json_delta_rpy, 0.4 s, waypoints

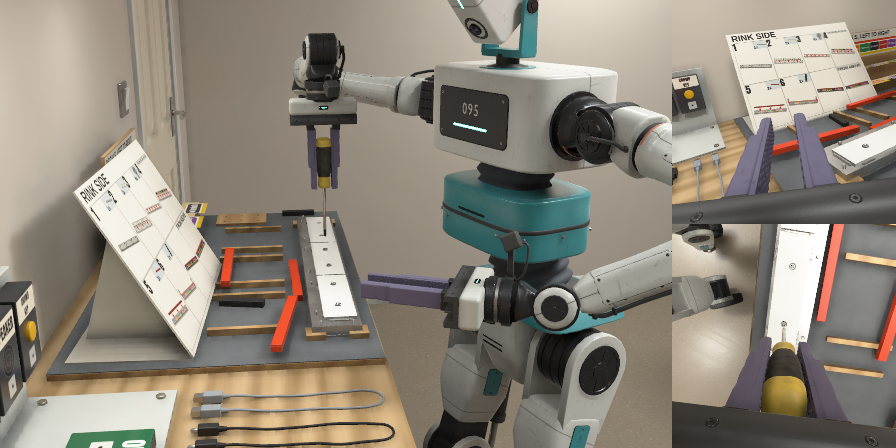R 338 -220 181, 0 0 -100, 93 -37 0, 29. L 466 213 130, 69 -72 0, -72 -69 0, 24. Base. Camera 972 1128 531, -42 -86 -28, -90 44 -1

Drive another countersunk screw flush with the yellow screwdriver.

{"right": {"position": {"x": -0.1, "y": 0.3, "z": -4.4}, "rotation": {"roll": 0.1, "pitch": 0.0, "yaw": -0.2}, "grip": 0.15}, "left": {"position": {"x": -0.2, "y": -0.1, "z": -0.4}, "rotation": {"roll": 0.0, "pitch": -0.1, "yaw": 0.0}}}
